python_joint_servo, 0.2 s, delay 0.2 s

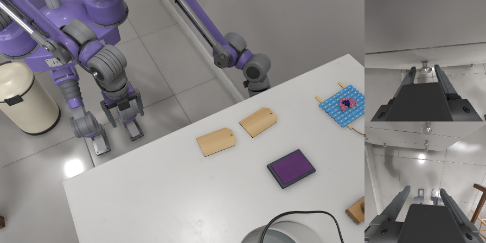R joints -28 24 117 -5 80 29, 408 71 706, 0 0 -100, 0 -100 0, 80. L joints 29 53 124 22 56 -35, 588 481 575, 47 0 -88, 0 -100 0, 50. Torso joints 155. Camera 908 40 1435, -48 20 -85, 44 90 -4
right.servo_j([-0.495, 0.416, 2.045, -0.096, 1.395, 0.503])
right.gripper.move(0.080)
left.servo_j([0.500, 0.925, 2.173, 0.375, 0.983, -0.618])
left.gripper.move(0.050)
torso.move(0.155)

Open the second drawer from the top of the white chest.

left.servo_j([0.499, 0.937, 2.171, 0.374, 0.982, -0.616])
left.gripper.move(0.010)
